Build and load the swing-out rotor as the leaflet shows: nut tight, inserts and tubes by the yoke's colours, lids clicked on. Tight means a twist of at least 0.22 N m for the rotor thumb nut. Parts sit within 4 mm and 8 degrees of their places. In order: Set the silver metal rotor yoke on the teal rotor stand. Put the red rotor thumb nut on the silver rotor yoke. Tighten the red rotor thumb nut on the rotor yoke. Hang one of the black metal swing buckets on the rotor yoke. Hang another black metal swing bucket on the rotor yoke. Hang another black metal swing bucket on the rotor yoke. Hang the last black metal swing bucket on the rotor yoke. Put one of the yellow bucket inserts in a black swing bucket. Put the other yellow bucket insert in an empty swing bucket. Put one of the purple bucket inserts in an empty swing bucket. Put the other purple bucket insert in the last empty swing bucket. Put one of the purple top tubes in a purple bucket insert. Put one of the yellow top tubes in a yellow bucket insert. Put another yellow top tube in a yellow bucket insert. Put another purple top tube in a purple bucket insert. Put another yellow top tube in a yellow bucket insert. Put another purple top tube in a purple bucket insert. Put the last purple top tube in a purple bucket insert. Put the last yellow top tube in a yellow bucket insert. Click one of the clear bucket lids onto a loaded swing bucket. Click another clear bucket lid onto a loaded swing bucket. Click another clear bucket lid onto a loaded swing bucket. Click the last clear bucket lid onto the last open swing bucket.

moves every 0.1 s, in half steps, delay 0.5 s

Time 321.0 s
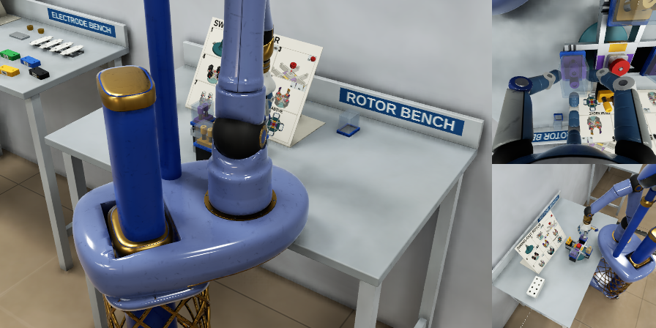C532 R505692612499600505464495593041t500470646i526514646m477514646e498573551

R500502500
R500504500
R500506500
R500508500
R500508500
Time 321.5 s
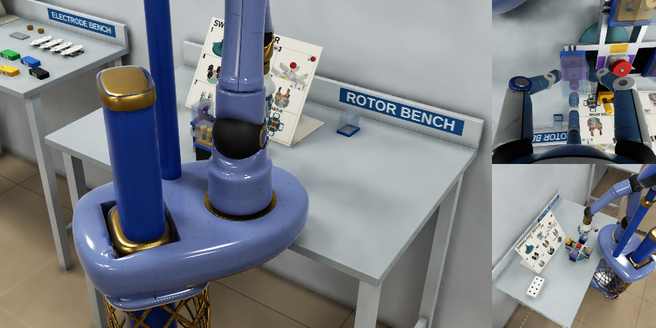C532 R505693612499600505464495593041t500470646i526514646m477513646e499573552

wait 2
R500504500
R500502502
hold
R502502502t501513495i484489493m512493495
Rt500504499i494496499m504497499
Rt500499500i500501500m499500500
R500504502t500499500i501501500m499501500
Rt500499500i501501500m498501500
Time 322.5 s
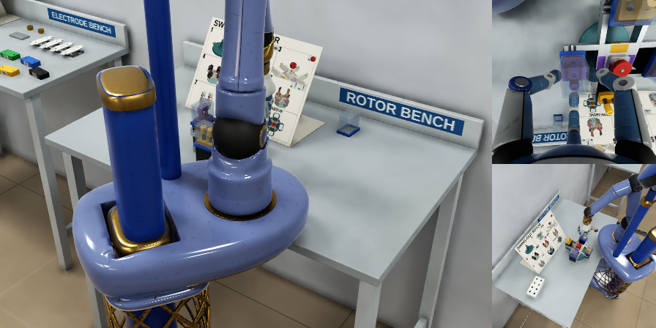C532 R505693613499600505464495593041t500470646i526514646m477513646e499573552

Rt500498500i502501500m498502500
Rt500495500i505503500m494504500
Rt500492500i506504500m492505500
Rt500495500
hold
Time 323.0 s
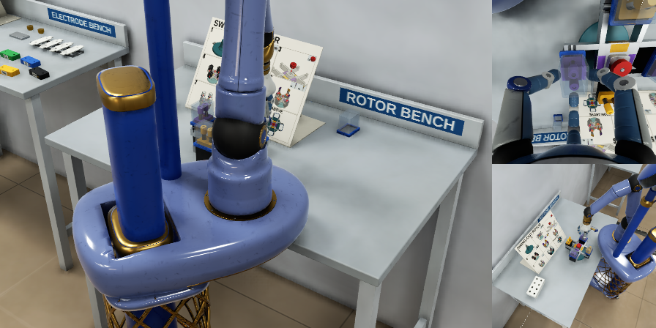C532 R505694613499600505464495593045t500468646i527515646m476514646e499573552

hold
hold
hold
R500498500
R500496500
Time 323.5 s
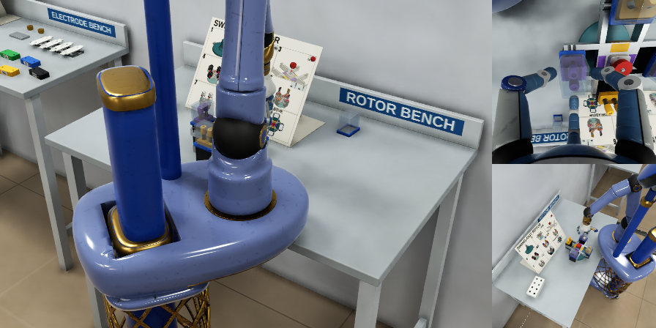C532 R505694613499600505464495593060t500461646i533519647m468518646e499573553

R500486500
R502474502
R514454507
R528444516
R553466535498502500500
R577496550
R587518558
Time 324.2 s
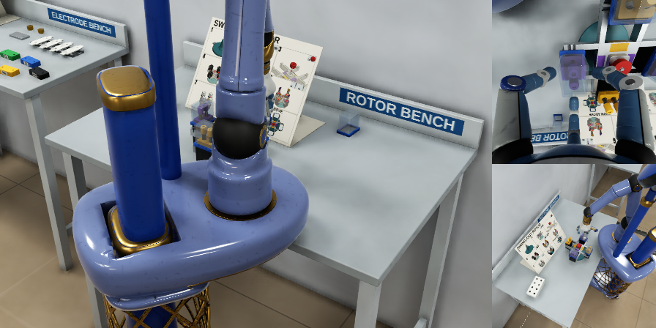C532 R505692613499600505464495593062t500461646i534520647m467519646e499573551

R587522556e539528571
R584524555500502498500
R585524557
R585526557500502498500
R585526557
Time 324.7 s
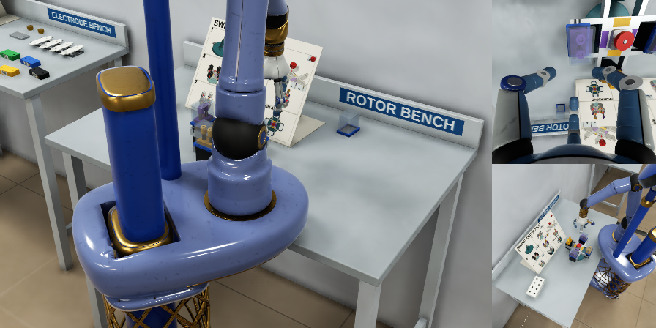C532 R516684620499600504464496593062t500461646i534520647m467519646e501574553

R583524559
R583524559500502498500
R581524560
R578526564
R573526570502502498500
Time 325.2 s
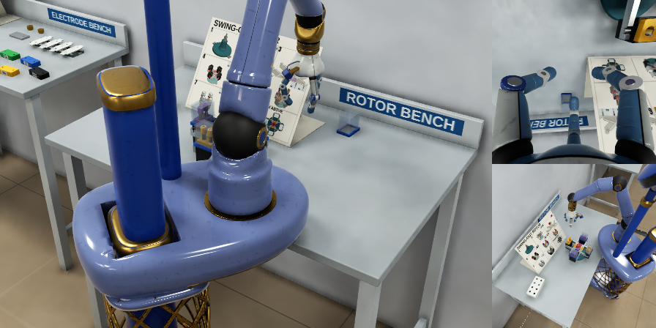C532 R540690635499600502465498594062t500461646i534520647m467519646e513583571

R565526571
R549526565
R534528552502500498500
R517526531
R507522515
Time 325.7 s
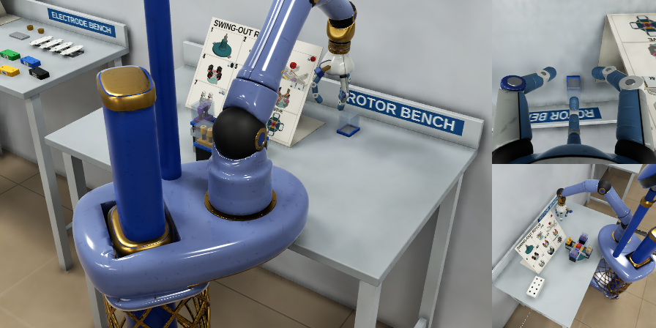C532 R564698654499600500466499594062t500461646i534520647m467519646e530604590

R503512505
R500504502500502500500
hold
hold
hold
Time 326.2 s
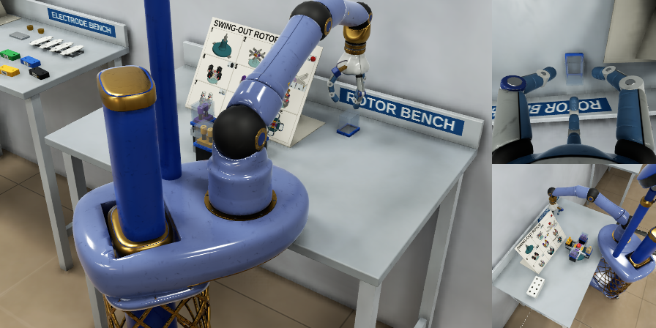C532 R575705667500600500467500594062t500461646i534520647m467519646e535622599

R502508502
R503520505
R506534507500498498500
R506542507
R505540505
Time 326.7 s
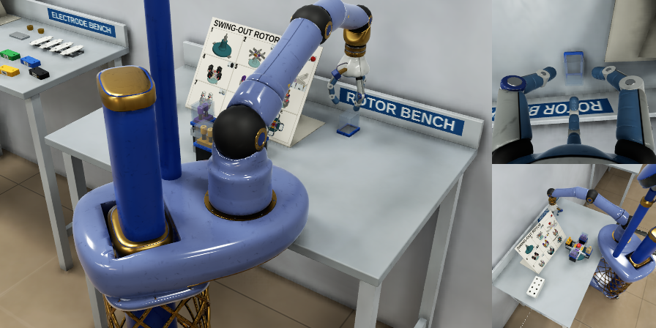C532 R575706667500600500467500595062t500461646i534520647m467519646e535623599

R502534502
R500524500
R500514500
hold
R500502498
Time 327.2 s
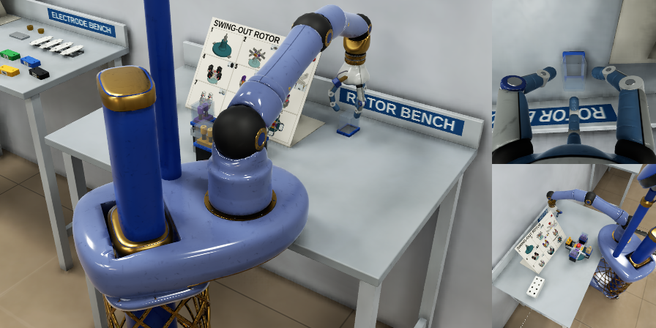C532 R576714669500600500467501594062t500461646i534520647m467519646e536628601

hold
hold
Rt500502500i498499500m502499500
Rt500504500i496497500m503498500
Rt500504500
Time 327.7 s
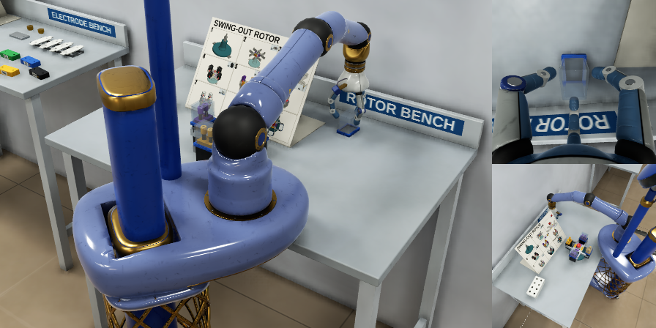C532 R576718669500600500467500594062t500461646i534520647m467519646e536631602

Rt500504500i496497500m503498500
Rt500504500i496498500m503498500
Rt500504500i496498500m503498500
Rt500504500i496498500m503498500
Rt500504500i496498500m503498500
Rt500503499i496498498m504498499
Rt500509497i488493495m512493496
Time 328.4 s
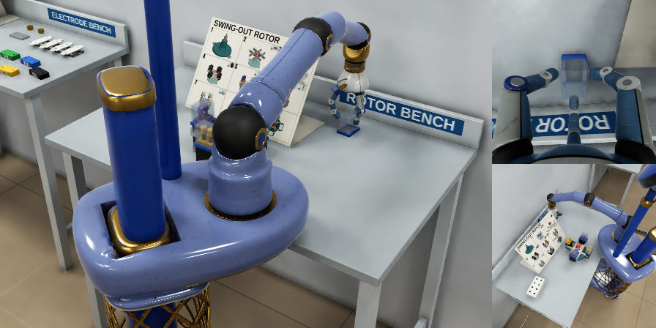C532 R576718669500600500467500594053t500466646i530517646m470517646e536631602

Rt500515494i481489491m519489492
Rt500515494i480488491m520489491
hold
Rm518490492
hold
hold
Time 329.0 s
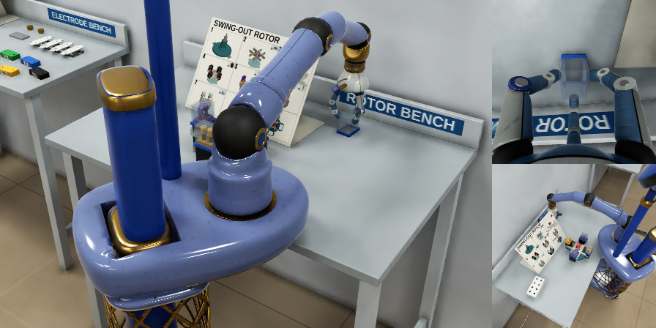C532 R576719669500600500467500594045t500470646i526515646m473515646e536631602

R500488500
R499474496500502500500
R495456479500508500500
R490446457500516502500
R485448434500526502500
R478460419500532500500e469402454
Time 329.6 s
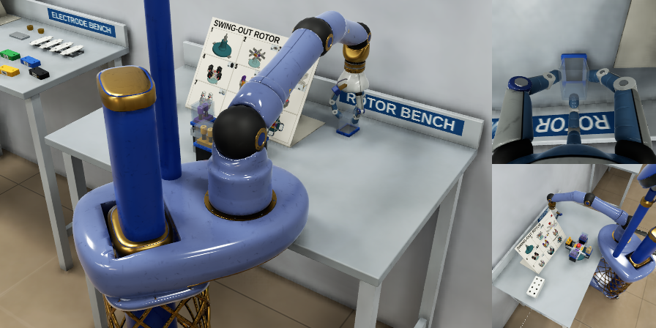C532 R576718669501600500467500594043t500470646i526515646m474515645e536631602

R462462421498538500500
R445460428498544502500
R430460446498546502500
R419458461498546502500
R410456475496544501500
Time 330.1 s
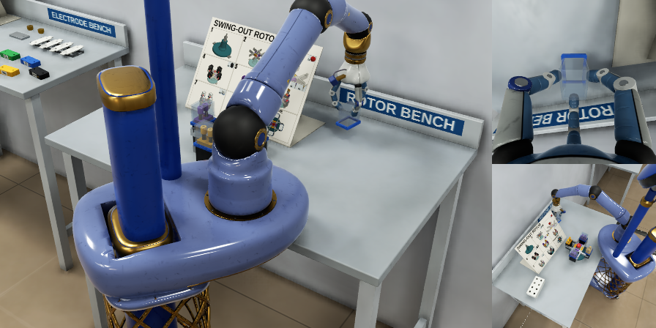C532 R573706656501600501484499599043t500470646i526515646m474515645e532609593

R409456486496542501500
R408456492498540502500
R407458496498538502500i482487492
R408458500498538502500
R406458503498538502500
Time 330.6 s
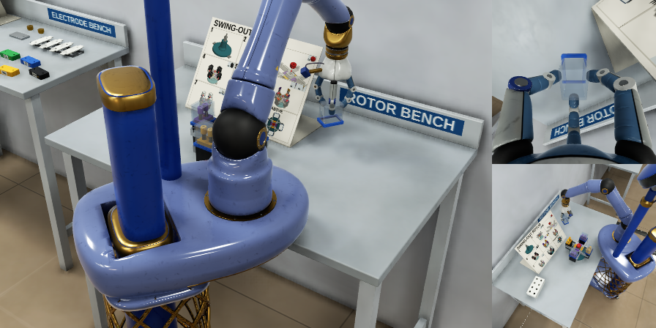C532 R556696642501600501523499597043t500470646i525515646m474515645e520593583

R406458503498538502500
R408460500498538502500
R408466502500540502500
R412474501498540500500
R425492503498540500500
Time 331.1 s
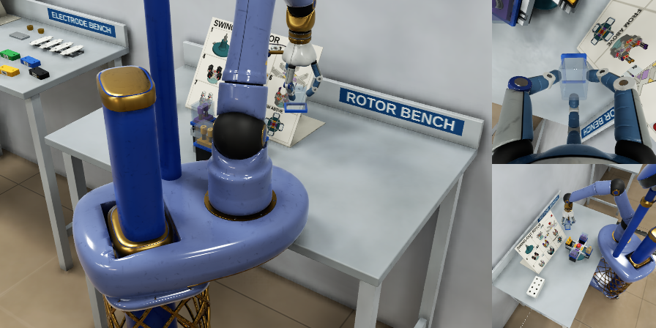C532 R531684641500600500557499582043t500470646i526515646m474515645e505583575

R443510503500536502500
R467518501500526502500
R489518498500514502500
R498512498500506502500
hold
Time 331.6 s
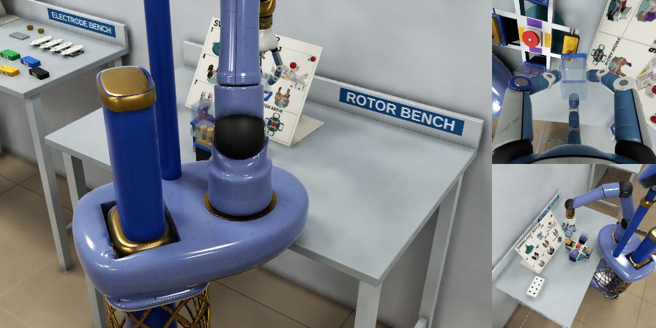C532 R504675642501600500585500552043t500470646i526514646m475515645e494579568

hold
hold
hold
R504510501500502500500
R504522501500504500500
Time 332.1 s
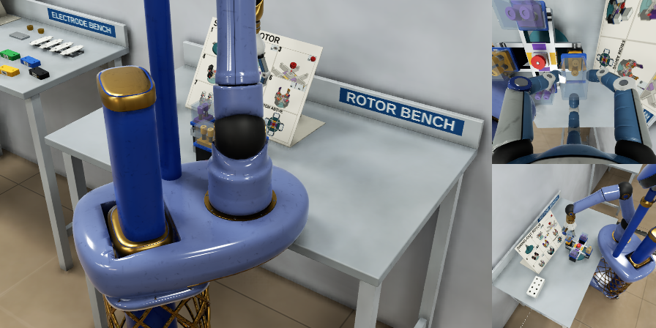C532 R500679642500600500592500540043t500470646i526514646m475515645e492579569

R504536501500504500500
R502546500e491512523
R500538500
R500522500500500500500
R502510500
R500502500
hold
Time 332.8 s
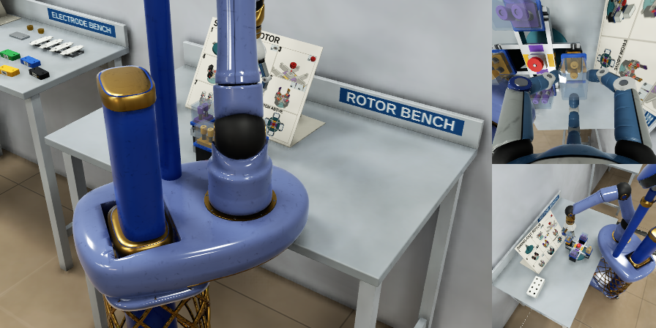C532 R501684642500600500592500538043t500470646i526514646m475515645e492581572

hold
hold
R500502500
R500504500
R500506498
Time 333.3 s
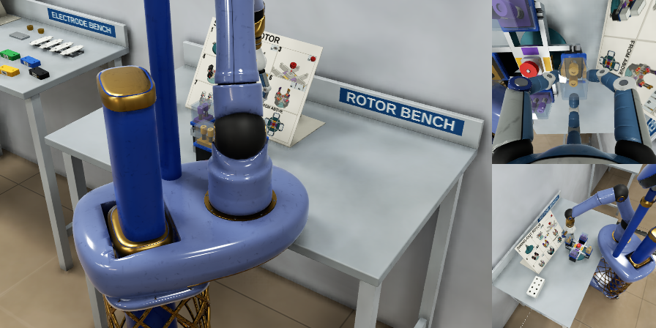C532 R501690642500600500593501538043t500470646i526514646m475515645e491582575

R500506498
R500506500
R500508500
hold
hold
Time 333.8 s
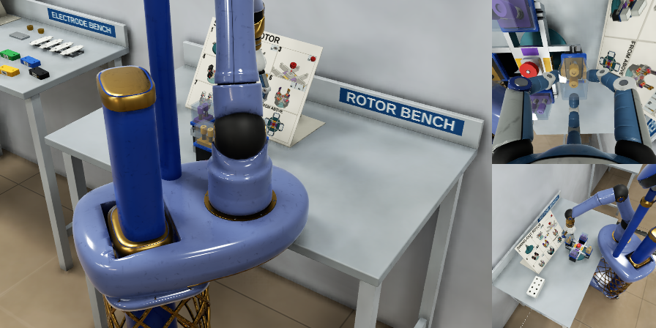C532 R501691642500600500593501538043t500470646i526514646m475515645e491582575

hold
hold
R500500500t500515495i482487492m516490494
R500502500
R500504500
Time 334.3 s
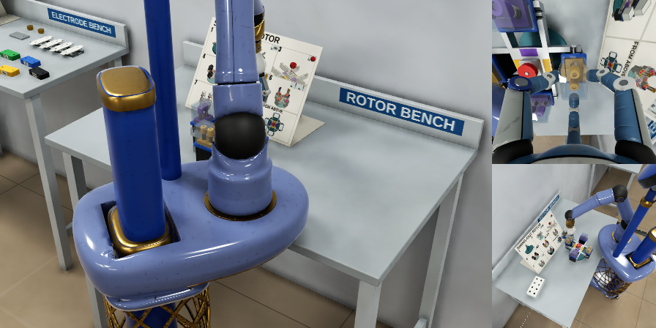C532 R501692642500600500593501538043t500470646i526514646m475515645e491583576

R500506500
R500506500
hold
R502506498
hold
R500502500
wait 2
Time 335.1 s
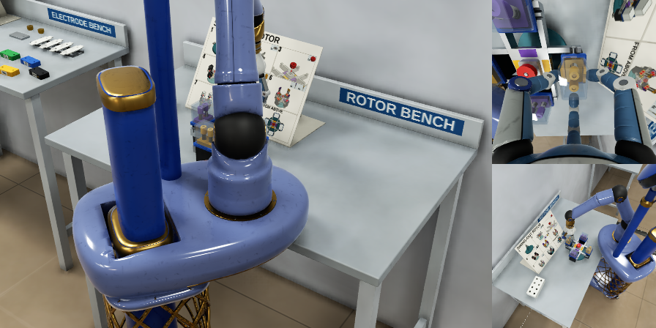C532 R500693642500600500593500538043t500470646i526514646m475514645e491583576

R500500500
R498502500
R497502503
Rt500512496i486490494m512492495
Rt500504499i495497499m504497499
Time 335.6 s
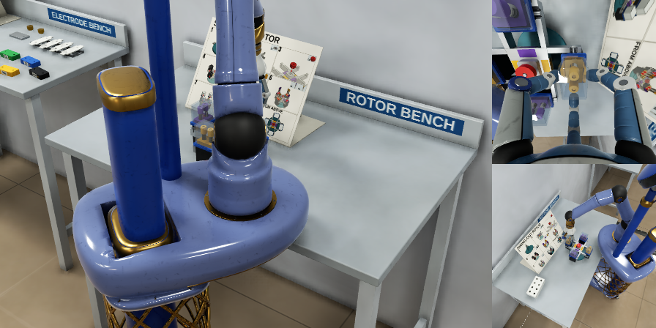C532 R501694642500600500593501538043t500470646i526514646m475514645e491583577

R498502500t500499500i501500500m500501500
Rt500499500i501500500m499501500
Rt500498500i502500500m499501500
Rt500498500i502500500m498501500
Rt500494500i505503500m495503500
Rt500493500i507504500m493504500
Rt500496500i504503500
Ri502502500
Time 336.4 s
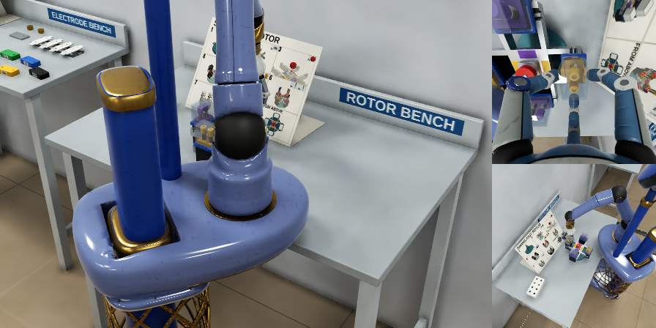C532 R500694642500600500593501538047t500468646i528515646m473516646e491584577

Rm499500500
hold
hold
hold
R500496500m500500501
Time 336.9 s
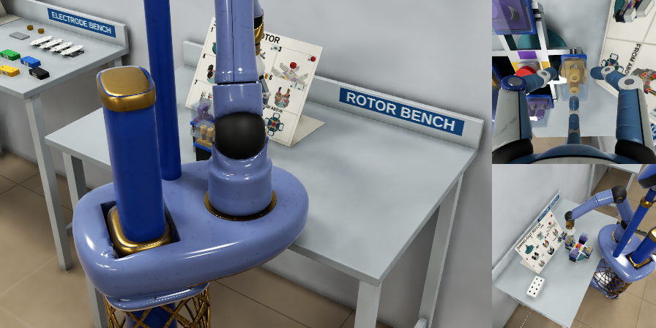C532 R500694642500600500593501538061t500461646i534519646m466520646e491584577

R500486500
R502474500
R511452495
R525434492t500496500i503502500m498502500
R551436489t500491501i508505501m493504500
R577446485t500486501i512507501m488507500
R590456480t500483500i515509500m485509500
R593462477500500498500t500482500i516509500m484509500
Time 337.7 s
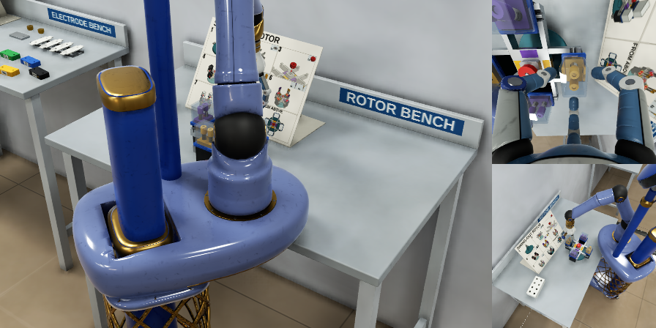C532 R500690642500600500593501538062t500461646i534519646m466520647e491582574

R592466479t500481499i516509499m484509499
R592468479t500482500i516509500m484509500
R578474482t500482500i516509500m484509500
R562480486t500491501m488507500
R543486490t500495500i506503499
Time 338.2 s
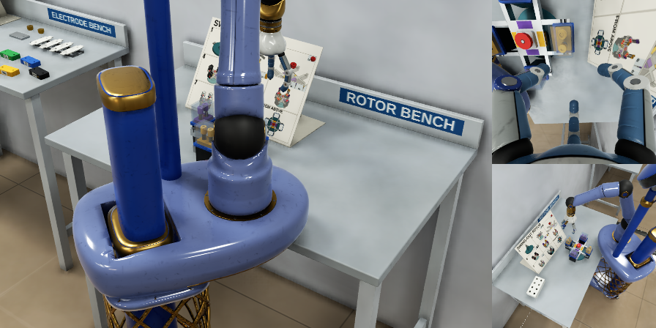C532 R516676639499600500593501538088t500448647i545526647m455526647e496578567

R525492494t500497499
R512494497t500498499
hold
hold
hold
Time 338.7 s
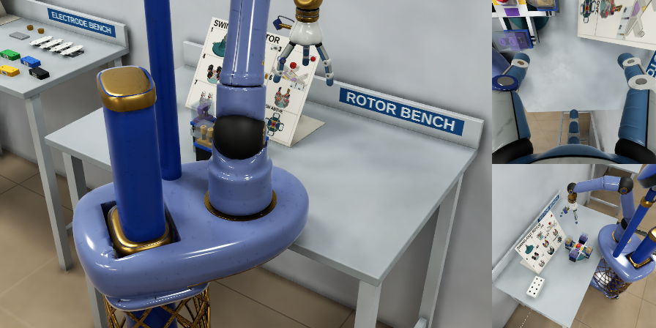C532 R538668634500600500593500538142t500420647i570540647m430540647e502578565

hold
hold
hold
hold
hold
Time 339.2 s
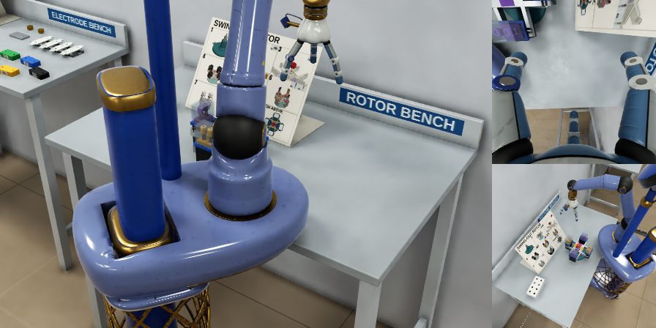C532 R541666633500600500593500538142t500418646i571541646m428541647e503578565

hold
hold
hold
hold
hold
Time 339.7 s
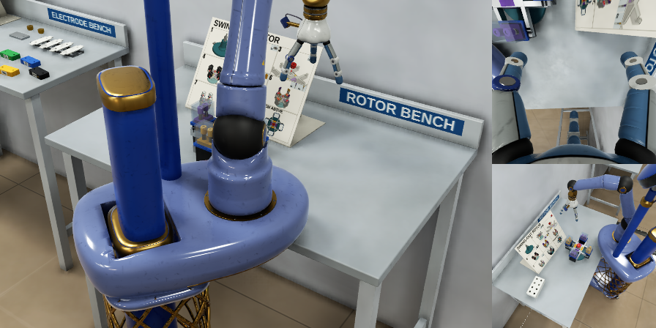C532 R541666633500600500593500538142t500418646i571541646m428541647e503578565

done
